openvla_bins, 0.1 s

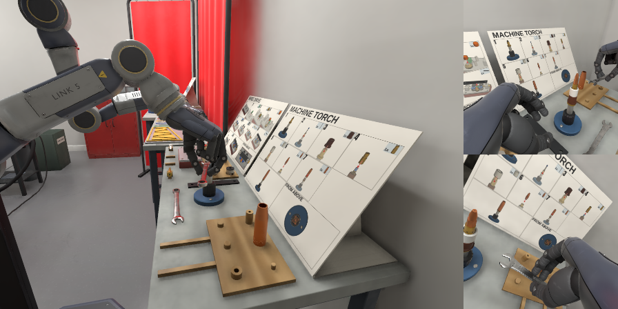R -57 31 472, 1 95 32, 100 -4 8, 7, tips 15 35 124, 23 57 125, 6 57 125, -10 43 56, -22 42 51. L -126 -59 725, 0 92 -40, -97 10 22, 25, tips 15 -27 124, 23 -67 126, 6 -67 126, -10 -40 66, -21 -40 59. Base. Camera 328, 4 -95 -32

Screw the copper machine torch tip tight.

124 135 123 128 125 127 0 128 128 128 128 128 128 128 128 128 128 128 128 128 128 128 128 128 128 128 128 128 67 128 128 128 128 128 128 128 128 128 128 128 128 128 128 128 128 128 128
